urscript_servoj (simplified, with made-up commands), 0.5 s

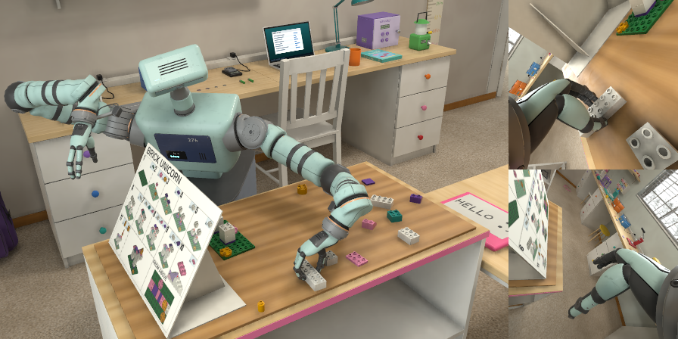R joints 139 80 -76 124 -125 107 -137, 515 -152 222, 3 0 -100, 100 0 3, 81, tips 13 -10 103, 18 89 104, 3 89 105. L joints 55 71 -1 69 130 -108 -20, 616 454 27, 1 -3 -100, -58 81 -3, 28, tips 13 -20 104, 20 -61 106, 6 -60 105. Torso joints 62. Base. Camera 1596 545 797, -87 -20 -45, -20 98 -4
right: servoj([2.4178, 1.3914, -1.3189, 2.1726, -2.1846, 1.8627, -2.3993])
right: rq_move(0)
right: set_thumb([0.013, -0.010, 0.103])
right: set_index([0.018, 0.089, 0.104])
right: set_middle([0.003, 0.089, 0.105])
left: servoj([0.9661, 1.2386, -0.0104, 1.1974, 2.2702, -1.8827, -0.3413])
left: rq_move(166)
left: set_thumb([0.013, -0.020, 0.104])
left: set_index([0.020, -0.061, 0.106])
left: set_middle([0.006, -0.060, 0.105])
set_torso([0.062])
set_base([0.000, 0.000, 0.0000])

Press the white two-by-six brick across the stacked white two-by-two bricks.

left: servoj([0.9935, 1.2553, -0.0229, 1.1913, 2.2920, -1.9025, -0.3204])
left: rq_move(214)
left: set_thumb([0.014, -0.025, 0.103])
left: set_index([0.020, -0.057, 0.105])
left: set_middle([0.006, -0.056, 0.104])
set_base([0.000, 0.000, 0.0003])
